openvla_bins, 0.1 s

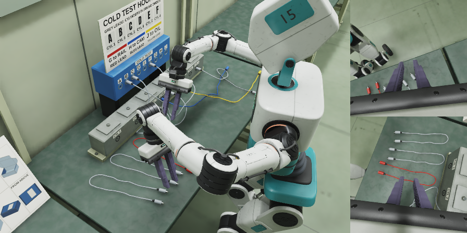R -26 -4 1343, -19 92 35, -91 -30 29, 27. L -16 217 1095, 24 87 43, -72 46 -52, 27. Base. Camera 1103, 1 -73 -68

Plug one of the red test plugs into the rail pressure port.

131 134 127 128 118 118 55 128 128 128 128 128 128 54 128 128 128
